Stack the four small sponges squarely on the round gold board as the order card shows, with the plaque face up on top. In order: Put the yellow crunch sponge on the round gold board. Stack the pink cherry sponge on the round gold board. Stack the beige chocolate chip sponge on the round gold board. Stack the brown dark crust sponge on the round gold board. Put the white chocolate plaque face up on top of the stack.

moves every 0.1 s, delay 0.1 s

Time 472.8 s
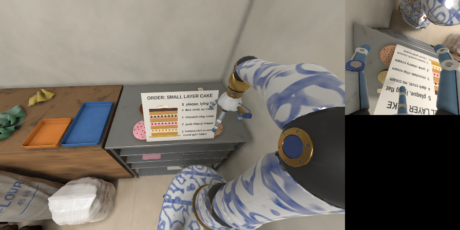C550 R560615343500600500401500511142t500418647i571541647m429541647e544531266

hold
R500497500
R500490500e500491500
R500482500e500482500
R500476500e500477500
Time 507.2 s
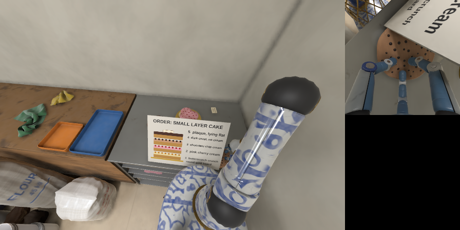C550 R580680325467594504482489598029t500477647i520511646m481511647e567549306

R511501500499500495500
R516501501499500493500
R521502501499500491500
R525502501499500490500m497500501
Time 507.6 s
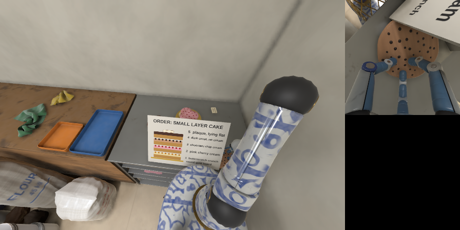C550 R586680325474597504481491598029t500477647i520511646m482512646e566549306

R526502501498500489500m496500501
R525502500498500489500t500499500
R524502500499500489500m495500501
R522502501499500490500
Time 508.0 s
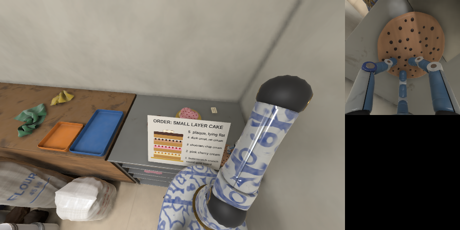C550 R596681325489599501481497598029t500477646i520511646m482512646e565549308

R519502501499500491500
R514501501499500493500i500500501
R508501500t500499501m495500502
R504501500500500498500
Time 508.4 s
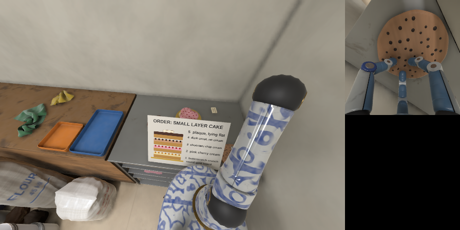C550 R603681326498600500480500598029t500477646i520511646m481512646e563550309

Ri501501501
hold
R501500500m497500501
R502495499
R501488499t500497500i504502500m495501500
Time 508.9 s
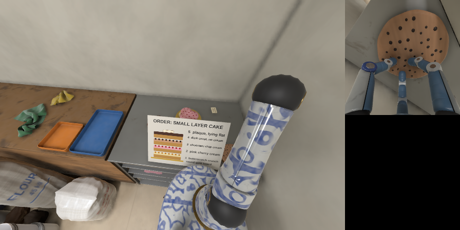C550 R603681326500600500480500598030t500477647i519511647m479511647e563550309

R496480500500499501500t500492500i509505500m494504500
R490475500t500487499i512507499m491507499
R484477500500499501500t500484500i514508500m488509500
R481483500t500483500i515509500m486509500e482488487
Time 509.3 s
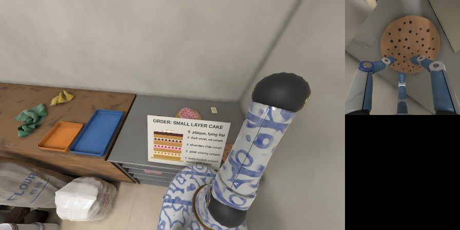C550 R602674325499600500479500598046t500469647i527515647m473515647e559545305

R483488500500500501500t500483500i516509500m485509500e486492491
R487493500500500502500t500482500i516509500m484510500e491495493
R494497500t500482500i516509500m484510500
Rt500482500i516509500m484510500
